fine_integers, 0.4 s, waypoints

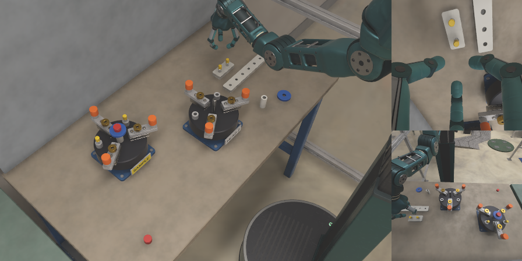R 602 -302 173, 0 0 -100, -58 82 0, 40, tips 0 -28 152, 25 14 152, -24 14 152. Camera 120 824 1221, 28 -53 -80, -88 -48 1
60186,-30207,17292,9529,-29909,7,3989,0,-2808,15214,2460,1420,15206,-2446,1412,15192

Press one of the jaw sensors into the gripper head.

60148,-30232,9341,9526,-29905,-4,3990,0,-2829,15212,2469,1368,15205,-2475,1382,15187
